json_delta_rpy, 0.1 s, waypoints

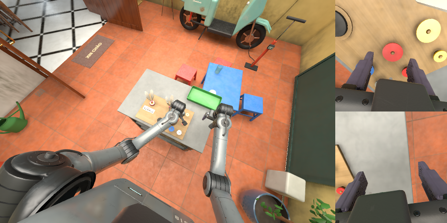R 548 -150 99, 0 0 -100, 0 -100 0, 94. L 468 83 69, 0 0 -100, 71 -71 0, 62. Camera 210 25 868, 32 16 -93, 45 -90 0

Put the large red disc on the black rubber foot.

{"right": {"position": {"x": 0.0, "y": -0.2, "z": -0.3}}, "left": {"position": {"x": 3.3, "y": -2.0, "z": -18.7}, "rotation": {"roll": 0.0, "pitch": -0.1, "yaw": -0.8}}}
